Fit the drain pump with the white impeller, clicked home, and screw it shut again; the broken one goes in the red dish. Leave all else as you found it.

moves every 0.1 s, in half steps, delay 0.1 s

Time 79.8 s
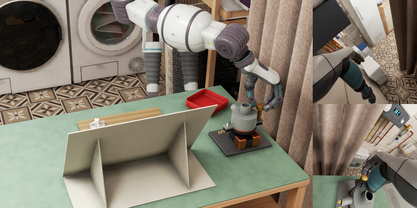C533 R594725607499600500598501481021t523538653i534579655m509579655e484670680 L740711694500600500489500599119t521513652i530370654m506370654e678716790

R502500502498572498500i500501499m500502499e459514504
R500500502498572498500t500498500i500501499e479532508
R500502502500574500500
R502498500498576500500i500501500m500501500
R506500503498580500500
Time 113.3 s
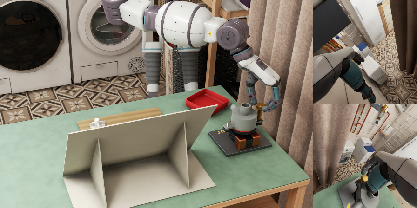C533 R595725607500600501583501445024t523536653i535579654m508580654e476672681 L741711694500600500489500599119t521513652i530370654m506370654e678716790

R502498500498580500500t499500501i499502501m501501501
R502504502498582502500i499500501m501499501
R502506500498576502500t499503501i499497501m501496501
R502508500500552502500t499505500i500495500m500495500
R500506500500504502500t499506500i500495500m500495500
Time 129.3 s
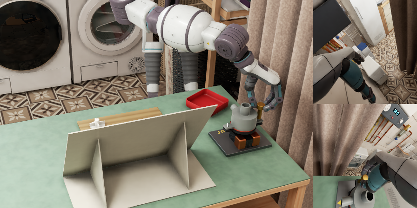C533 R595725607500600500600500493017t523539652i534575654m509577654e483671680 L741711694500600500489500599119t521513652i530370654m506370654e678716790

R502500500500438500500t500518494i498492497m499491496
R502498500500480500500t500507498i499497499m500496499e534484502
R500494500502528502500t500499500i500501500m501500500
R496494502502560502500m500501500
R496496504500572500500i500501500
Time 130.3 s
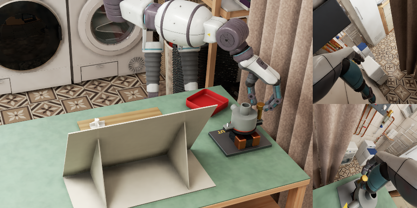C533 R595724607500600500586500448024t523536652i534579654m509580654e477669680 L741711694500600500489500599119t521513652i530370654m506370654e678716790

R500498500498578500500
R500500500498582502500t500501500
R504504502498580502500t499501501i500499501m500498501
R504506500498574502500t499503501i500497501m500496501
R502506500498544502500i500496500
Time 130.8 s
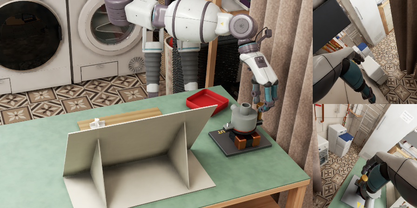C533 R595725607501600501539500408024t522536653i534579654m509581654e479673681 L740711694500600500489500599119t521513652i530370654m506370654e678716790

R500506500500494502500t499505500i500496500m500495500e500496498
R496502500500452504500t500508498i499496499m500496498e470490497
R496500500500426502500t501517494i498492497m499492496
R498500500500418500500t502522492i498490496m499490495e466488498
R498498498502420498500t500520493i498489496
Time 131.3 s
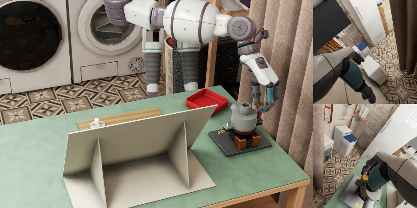C533 R595726607499600500555500416017t524539653i534577655m508576654e478672681 L740711694500600500489500599119t521513652i530370654m506370654e678716790

R500496498502424498500t498521493i498487496m500491496e494488497
R502496498502428498500t495521492i498486495e508488497
R502494498500428498500t492521493i498485495
R500494498500428498500i498486495
R500494498502426498500t489521492i497488496
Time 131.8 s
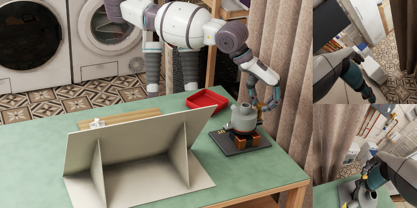C533 R595726607500600499594500466013t531541652i534574654m508575653e478670680 L741711694500600500489500599119t521513652i530370654m506370654e678716790

R498494496502426500500t488521492i498491497
R500496496502426500500t489520493m501489496
R500500498502432500500t496519493i499493498m500485494
R502500500502456502500
R500500502500480502500t500518493i499497499m499483493
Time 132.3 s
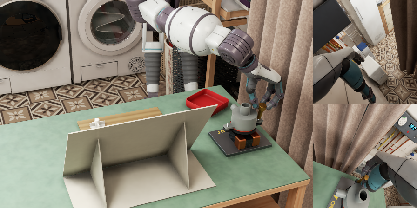C533 R595725606501600500597499526014t520542652i534570653m509581655e497669681 L741711694500600500489500599119t521513652i530370654m506370654e678716790

R498500502t500517494i499498499m499484493
Rt499511497i499501500m500487495
Rt499512496
Ri500499500m500486495
Rt500513496m499487495
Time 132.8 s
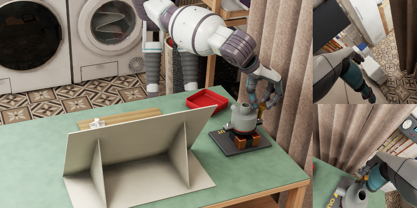C533 R595725607501600500595500530015t520541652i533572653m509581655e502667682 L740711694500600500489500599119t521513652i530370654m506370654e678716790

hold
Rt500514496
hold
R500496500
R500484500
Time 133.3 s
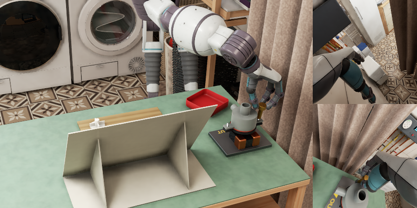C533 R595725607500600500595500530015t520541652i534571653m509580655e502667682 L741711694500600500489500599119t521513652i530370654m506370654e678716790

R498466500e491478493
R496446500
R494430503500502500500t500515495m500486494
R485422510502506500500t500514496
R468426517500512500500
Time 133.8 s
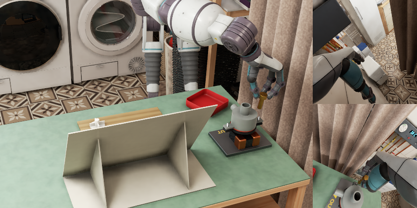C533 R594713607500600500596500529015t520541652i534572653m509580655e499663680 L741711694500600500489500599119t521513652i530370654m506370654e678716790

R445456528500524500500i499499500e376504490
R423490538502534500500t501516495i499498499m499485494e345518501
R410506549502540498500t501519494i499497499m499484494
R405504556502542498500t502522493i499496498m499483493
R401510562502542498500
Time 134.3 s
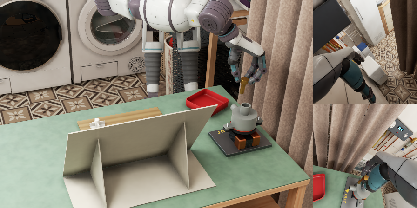C533 R577705616499600499600501503015t521540652i533571653m509580655e468663679 L740711694500600500489500599119t521513652i530370654m506370654e678716790

R401520562502542498500
R403534556502546498500t501521493e362512547
R408544548502548498500
R413556545502550498500
R415564543502548500500
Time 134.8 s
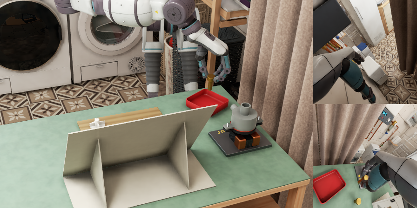C533 R553713630500600500593500463015t521541652i533571653m510580655e432667690 L741711694500600500489500599119t521513652i530370654m506370654e678716790

R419568543502546500500
R425568544500544500500
R429568543500544500500
R438566537500540500500
R457570523500526502500e470526535
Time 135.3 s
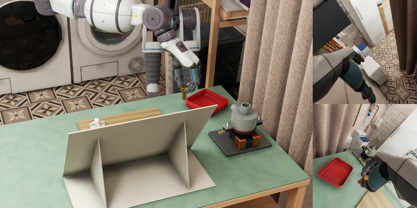C533 R533730641501600500571500429015t522541652i533571653m510580655e410674705 L741711694500600500489500599119t521513652i530370654m506370654e678716790

R479572510e488522519
R494558501t500518494i500498500m498484493
R498542502t499513496i500501501m499486494
R502524502500500500500t500514495i500499500m499485494
R500520502t499510497i500500499m500489496
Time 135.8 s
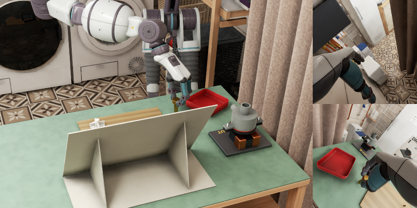C533 R529744643500600500565500424015t522541653i533572654m509580655e407680710 L741711694500600500489500599119t521513652i530370654m506370654e678716790

R500512500t500504499i500499500m500496499
Rt500501500i500501500m499500500
Rt499500500m500501500
Rt499500500i500501500m500501500
Rt500499500i500501500m500501500
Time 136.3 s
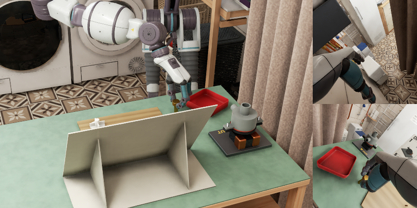C533 R529746644500600500565500424018t522539653i533573653m509581655e407682711 L741711694500600500489500599119t521513652i530370654m506370654e678716790

Rt500497500i500504500m500503500
Rt500493499i500509500m500506499
Rt500493500i500509501
Ri500507501m500502499
Rt500498501m500498500
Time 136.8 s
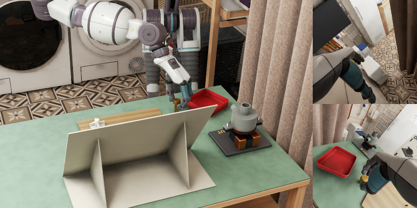C533 R529746644500600500565500424032t521532653i533582654m509587654e407682711 L741711694500600500489500599119t521513652i530370654m506370654e678716790

hold
Ri500501500
hold
hold
hold
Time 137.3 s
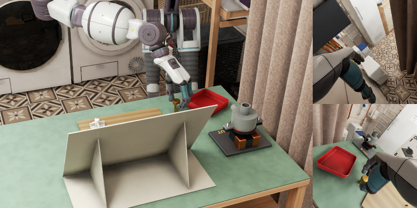C533 R529746644500600500565500424033t521531653i533584654m509585654e407682711 L741711694500600500489500599119t521513652i530370654m506370654e678716790

hold
hold
R500484500
R500464502
R500442498
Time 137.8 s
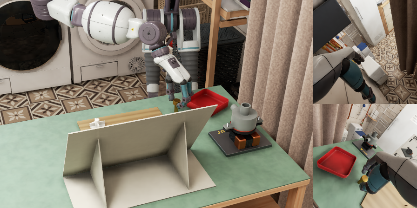C533 R529744644500600500565500424033t521531653i534584654m509585654e407681710 L741711694500600500489500599119t521513652i530370654m506370654e678716790

R507430493t500498500i500502500m500502500e502468484
R533426473t500496500i500505500m500504500e528468465
R559428454t500496500e556474448
R577432444e573478440
R579436442e577478442
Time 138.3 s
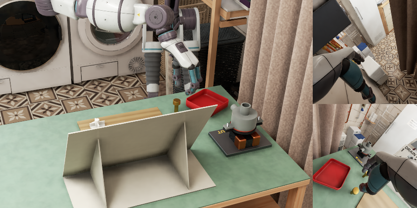C533 R536727637500600500565500424041t521527653i534589654m509588654e412675704 L740710694500600500489500599119t521513652i530370654m506370654e678716790

R579440442e581478444
R577440438e584476449
R581454436e590480451
R586464431e596482454
R588482429e601486459
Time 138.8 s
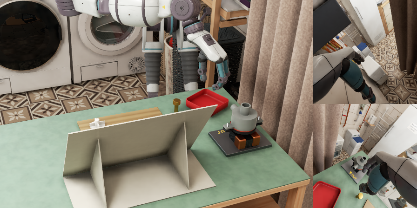C533 R557713621500600501565501424042t521527653i534589654m509589654e433669690 L740711694500600500489500599119t521513652i530370654m506370654e678716790

R588494429e602490465
R584498433
R573502440
R555500454
R537500470
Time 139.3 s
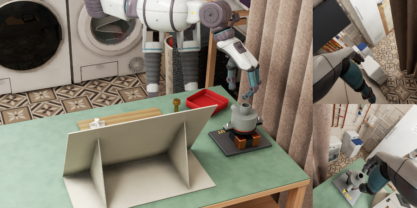C533 R578711605499600501565501424042t521527653i534589654m509589654e459666681 L741711694500600500489500599119t521513652i530370654m506370654e678716790

R520502486
hold
hold
hold
hold
